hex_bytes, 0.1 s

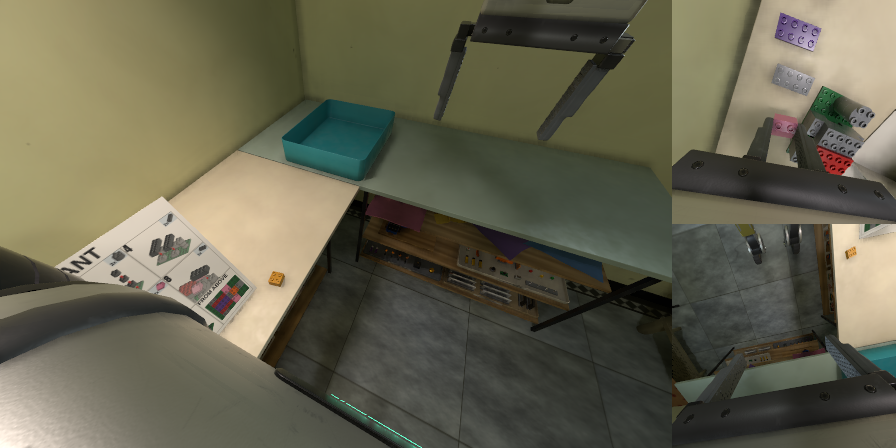R 193 127 279, 0 100 0, -91 0 42, 110. L -687 483 170, 0 100 0, 97 0 -22, 30. Base. Head 25 50. Camera 1346, 0 77 64, 100 0 0

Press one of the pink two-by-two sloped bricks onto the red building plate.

8008008008008008000007FE8087DE7F48048E9FFF800800800800800
